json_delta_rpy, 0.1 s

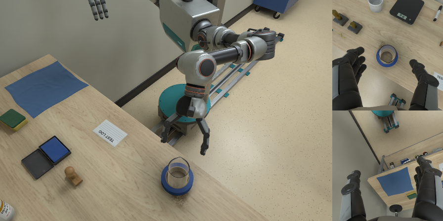R 558 25 285, 0 0 -100, 0 100 0, 126, tips 0 -75 145, 23 74 147, 0 74 147, -23 74 147. L 543 763 178, 44 44 -78, 72 -70 1, 106, tips 0 63 145, 23 -60 147, 0 -61 147, -23 -60 147. Base. Camera 782 1071 787, -32 -56 -76, -87 49 1

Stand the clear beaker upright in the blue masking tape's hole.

{"left": {"position": {"x": -0.1, "y": 0.2, "z": 0.7}}}
